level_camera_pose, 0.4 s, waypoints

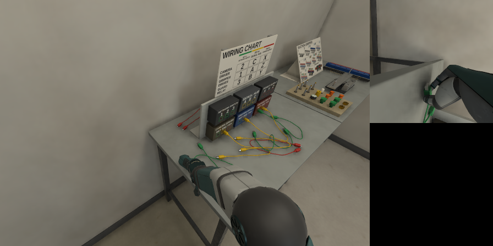R 37 695 507, 38 69 61, -85 0 53, 2, tips 14 35 124, 16 60 125, 7 45 63. Base. Head 60 41. Camera 708, 0 66 75, 100 0 0
R509674377538569561415500553002t500500500i500500500m500500500 B500500500 E500500

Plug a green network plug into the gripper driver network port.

R510674377537577552419500558000t502504499i501495499m500500499
